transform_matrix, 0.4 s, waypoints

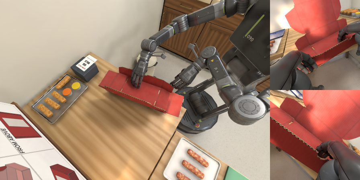R 607 -116 865, 16 17 -97, 62 75 23, 86, tips 15 -3 124, 21 97 125, 4 98 125, -12 98 121, -28 98 106. L 418 -37 906, 33 -25 -91, -78 -61 -11, 45, tips 15 -17 124, 21 -77 125, 4 -77 125, -12 -78 122, -27 -80 109. Base. Camera 759 287 1539, -13 -46 -88, -96 29 -1
right matrix: -0.767 0.622 0.156 0.607 0.641 0.749 0.165 -0.116 -0.014 0.227 -0.974 0.865; gripper: 0.086; thumb: 0.015 -0.003 0.124; index: 0.021 0.097 0.125; middle: 0.004 0.098 0.125; ring: -0.012 0.098 0.121; little: -0.028 0.098 0.106
left matrix: 0.533 -0.781 0.326 0.418 -0.748 -0.615 -0.251 -0.037 0.397 -0.110 -0.911 0.906; gripper: 0.045; thumb: 0.015 -0.017 0.124; index: 0.021 -0.077 0.125; middle: 0.004 -0.077 0.125; ring: -0.012 -0.078 0.122; little: -0.027 -0.080 0.109
base: 0.000 0.000 0.000

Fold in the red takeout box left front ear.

right matrix: -0.768 0.630 0.115 0.605 0.640 0.757 0.134 -0.116 -0.002 0.176 -0.984 0.849; gripper: 0.087; middle: 0.003 0.100 0.127; ring: -0.012 0.097 0.122; little: -0.028 0.097 0.106
left matrix: 0.535 -0.781 0.323 0.465 -0.745 -0.616 -0.257 -0.013 0.400 -0.103 -0.911 0.911; thumb: 0.015 -0.016 0.124; ring: -0.012 -0.077 0.122
